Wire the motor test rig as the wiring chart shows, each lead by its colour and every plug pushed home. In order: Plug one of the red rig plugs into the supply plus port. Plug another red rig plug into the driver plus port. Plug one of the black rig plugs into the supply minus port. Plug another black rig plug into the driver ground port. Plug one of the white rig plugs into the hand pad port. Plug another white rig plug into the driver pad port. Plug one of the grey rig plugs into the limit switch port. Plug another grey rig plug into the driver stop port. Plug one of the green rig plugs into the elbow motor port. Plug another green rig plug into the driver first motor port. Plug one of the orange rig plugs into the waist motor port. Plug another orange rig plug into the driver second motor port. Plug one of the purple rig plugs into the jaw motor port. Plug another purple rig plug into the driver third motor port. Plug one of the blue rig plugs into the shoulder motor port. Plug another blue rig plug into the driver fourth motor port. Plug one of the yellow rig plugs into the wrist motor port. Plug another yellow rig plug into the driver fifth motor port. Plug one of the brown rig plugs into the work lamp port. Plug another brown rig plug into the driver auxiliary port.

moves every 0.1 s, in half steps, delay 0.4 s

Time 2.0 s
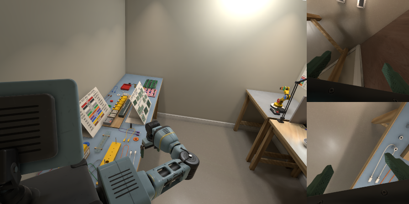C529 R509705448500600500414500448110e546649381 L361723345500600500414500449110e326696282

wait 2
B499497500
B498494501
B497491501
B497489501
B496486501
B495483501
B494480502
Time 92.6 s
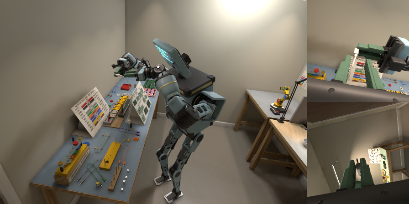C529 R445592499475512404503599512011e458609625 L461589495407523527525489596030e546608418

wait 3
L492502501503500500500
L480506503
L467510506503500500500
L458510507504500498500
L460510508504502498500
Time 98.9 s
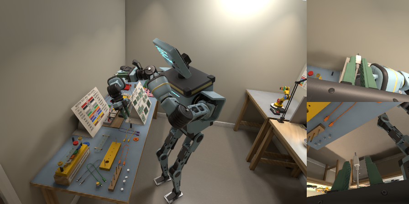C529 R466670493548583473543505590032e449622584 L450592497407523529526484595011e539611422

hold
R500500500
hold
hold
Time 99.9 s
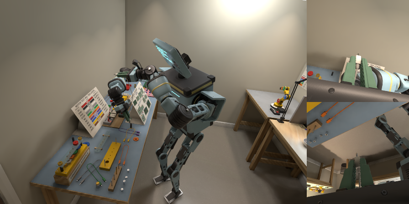C529 R468673492549583473541506591011e448624585 L449592498407523529526484595011e537612423

R498500503 B521468432
B521467427
B522466425
B522465425
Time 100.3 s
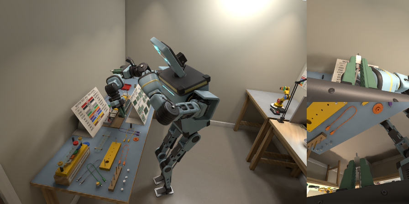C529 R453673510545583467552506585011e446624607 L436592518412523541538484591011e510612435

B521466428
B519469433
B518473441
B515478451
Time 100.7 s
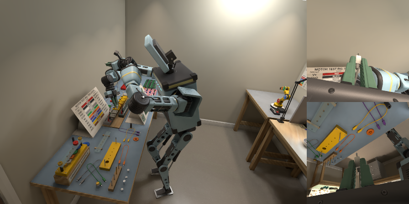C529 R434673545536583458570506572011e448624642 L419592557423523559557484581011e472611460

B511484463
B507490476
B503496490
hold
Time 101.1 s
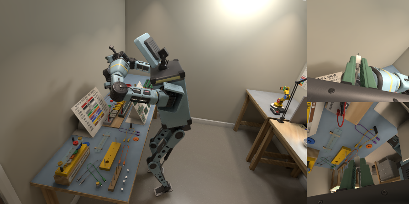C529 R424673580528583452582506557011e456624670 L411593594436523573571485568011e447611486

hold
hold
hold
hold
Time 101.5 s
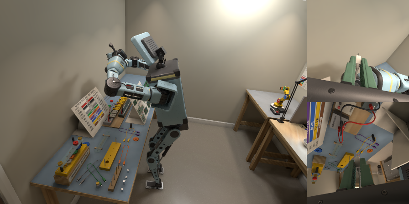C529 R423673590525583450585506552011e459624676 L410593605440523577575485564011e442611492

hold
hold
R505506513500502500500 L502518504496496495500
R510516531501504498500 L502542511494490488500
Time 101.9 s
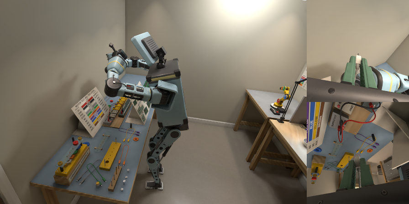C529 R423673589525583450585506552011e458624675 L411592604440523576575484564011e442612492

R518528554501508498500 L505572523488484479500
R524536573502512497500 L508598530484478471500
R528542586504514498500e552510568 L510614531481474467500
R530542590504512498500e556508566 L510620531481472465500
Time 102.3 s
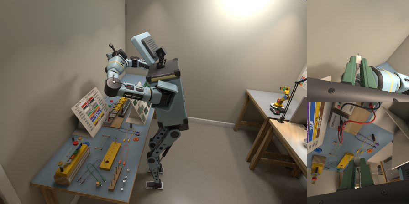C529 R424674591524583450586506551011e460624678 L411595605439526575574483566011e441612494

R530544590504512498500e560512564 L513622531479472463500
R530548590502514497500e563516559 L513622531479472463500
R529548587502514497500 L514620529480474466500
R527552580504512498500 L515620528482476470500
